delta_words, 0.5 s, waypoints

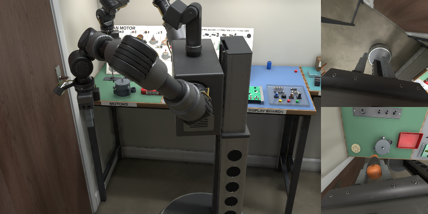R -295 717 1762, 0 100 0, 99 0 12, 31. L -271 660 1038, 0 100 0, -13 0 99, 39. Base. Camera 962, -2 51 86, 100 4 0

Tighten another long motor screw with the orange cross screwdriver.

R left 1 down 14 near 2 ccw 27 close 9 L right 0 ccw 1 B500500500
